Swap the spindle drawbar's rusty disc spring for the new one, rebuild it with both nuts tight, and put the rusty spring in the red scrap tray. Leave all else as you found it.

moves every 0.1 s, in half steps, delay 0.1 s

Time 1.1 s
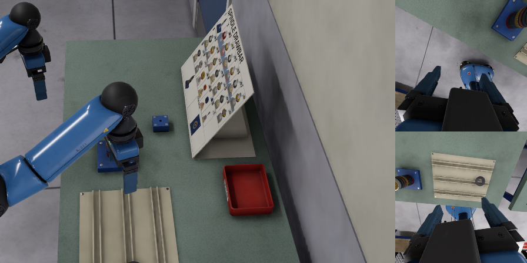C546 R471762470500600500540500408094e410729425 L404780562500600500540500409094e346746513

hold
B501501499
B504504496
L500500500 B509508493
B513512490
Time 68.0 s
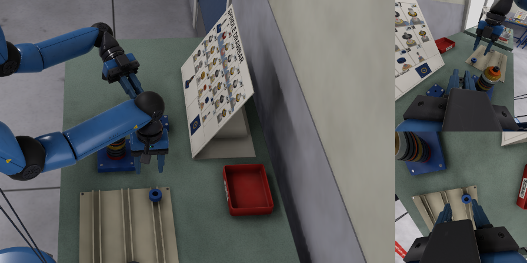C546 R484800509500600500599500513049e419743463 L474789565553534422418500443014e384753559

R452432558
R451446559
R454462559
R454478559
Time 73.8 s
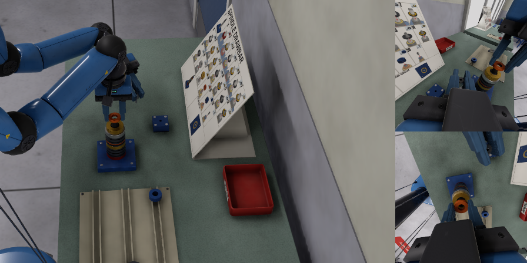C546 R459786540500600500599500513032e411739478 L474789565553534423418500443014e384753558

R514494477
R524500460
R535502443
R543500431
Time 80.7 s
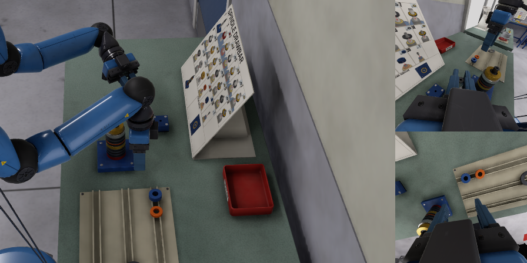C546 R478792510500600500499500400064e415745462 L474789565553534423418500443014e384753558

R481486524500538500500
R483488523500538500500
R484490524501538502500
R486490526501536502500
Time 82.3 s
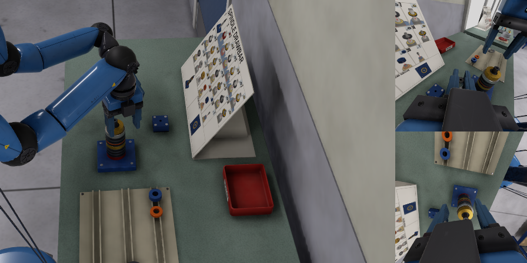C546 R466785530500600499410500456064e413742472 L474789565553534423418500443014e384753558

R488498516502530499500
R490498516502528499500
R491498514500528500500
R491498514501528502500
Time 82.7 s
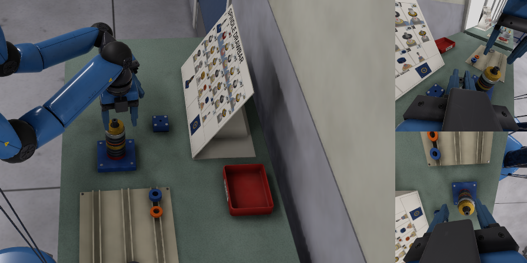C546 R464785534501600500403501477064e412741473 L474789565553534423418500443014e384753558

R492498515501526502500
R493498514500524500500
R492500512500524500500
R492500509500524500500
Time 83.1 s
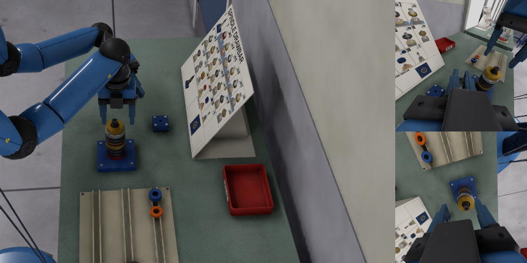C546 R462785537500600500400500497064e412740475 L474789565553534423418500443014e384753558

R495500510500524500500
R494500508500522500500
R495502507500522500500
R495506507500522500500
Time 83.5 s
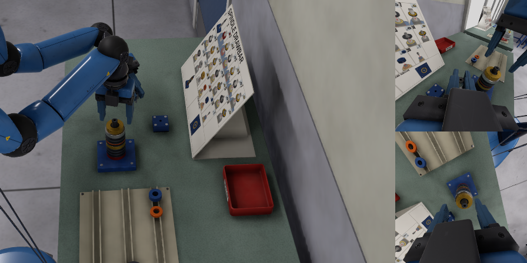C546 R461785539500600500401500515064e412740476 L474789565553534423418500443014e384753558

R495512507500520500500
R495516504500520500500
R495518504500520500500
R497520505500520500500
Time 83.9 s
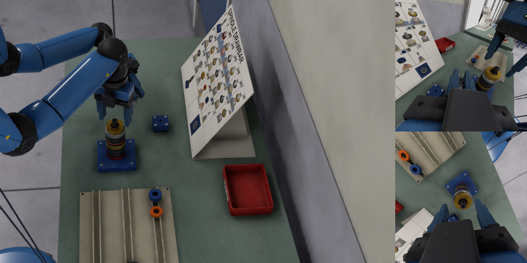C546 R460787540500600499404500529064e412740477 L474789565553534423418500443014e384753558

R497518505500518500500
R498518504502512499500
R500518500
R500516497
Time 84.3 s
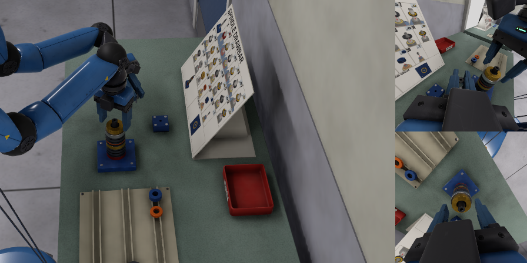C546 R460792541500600500409500541064e411740477 L474789565553534423418500443014e384753558

R500514500
R500512500
R500508500
R500506500
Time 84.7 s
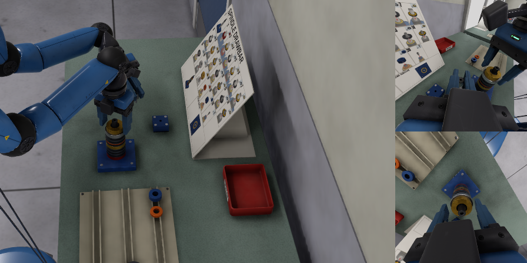C546 R460795541500600500409500541064e411740477 L474789565553534423418500443014e384753558

hold
hold
hold
R499500498
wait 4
R500500500500500500460
R500500500500500500460
R500498500500500500460
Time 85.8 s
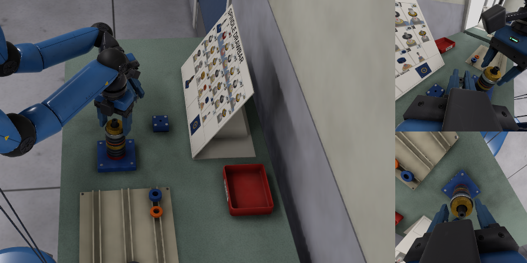C546 R460796541500600500409500541064e411740477 L474789565553534423418500443014e384753558

hold
R500500500500500500460
R502500499500500500490
R502500499500494500490
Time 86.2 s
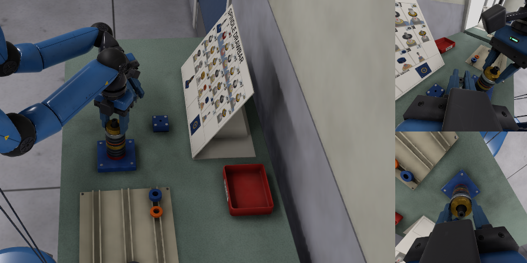C546 R460796541500600500409500541047e411740477 L474789565553534423418500443014e384753559

R502500499500478500490
R502500499500458500500
R502500499500436500500
R502500499500420500500
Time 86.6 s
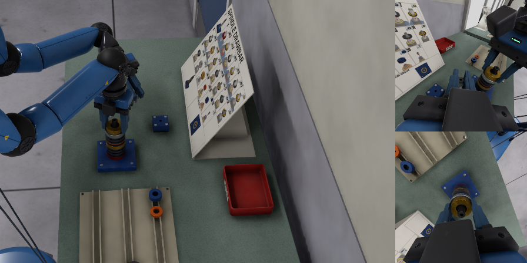C546 R460796541500600500402500520047e411740477 L474789565553534423418500443014e384753559

R502498499500416500500
R502498499500424500500
R502498499500444500500
R500498497500464500500
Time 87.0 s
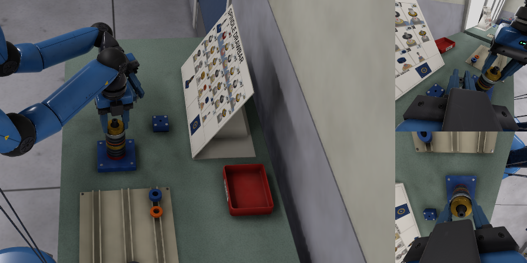C546 R459796541500600500407500464047e411740477 L474789565553534423418500443014e384753559

hold
hold
hold
R502498499500484500500
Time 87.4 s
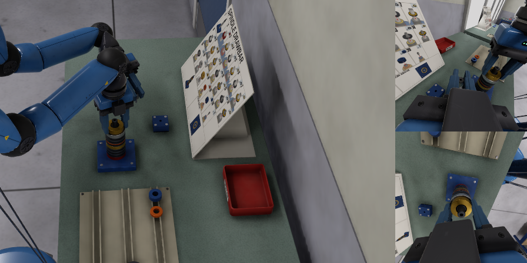C546 R459796541500600500411500454047e411740477 L474789565553534422418500443014e384753559

R502498499500464500500
R502498499500436500500
R502498499500410500500
R500498500500400500500
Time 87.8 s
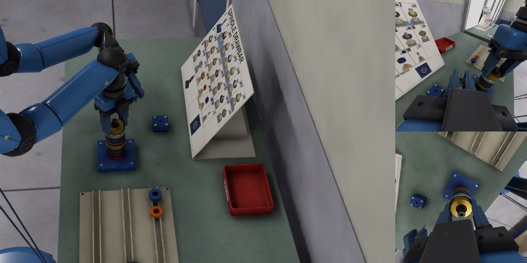C546 R459796541500600500427500432047e411740477 L474789565553534423418500443014e384753558

R500498500500398500500
R500498500500398500500
R500498500500398500500
R500498500500398500500
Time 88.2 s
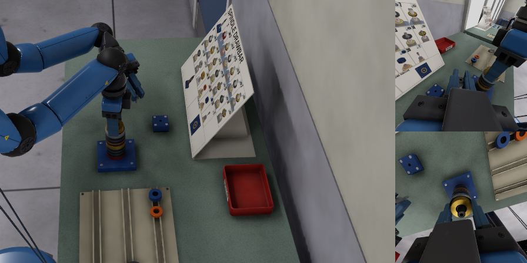C546 R459796540500600500505500400047e411740477 L474789565553534423418500443014e384753558

R500498500500400500500
R500498500500400500500
R500498500500398500500
R500498500500398500500
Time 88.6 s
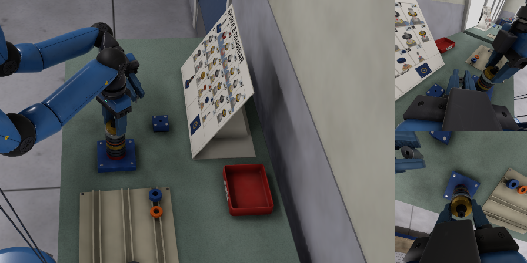C546 R459796540500600500573500432047e411740477 L474789565553534423418500443014e384753558

R500498500500398500500
R500498500500400500500
R500496500500400500500
R500496500500398500500
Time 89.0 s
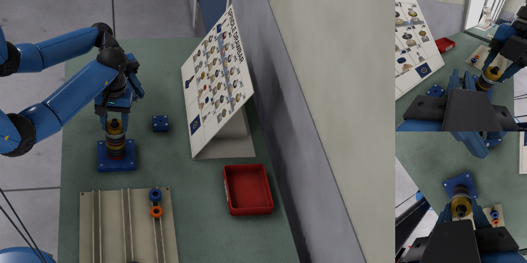C546 R459796540500600500600500502047e411740477 L474789565553534423418500443014e384753558

R500496500500398500500
R500496500500400500500
R499496498500400500500
R499496498500398500500
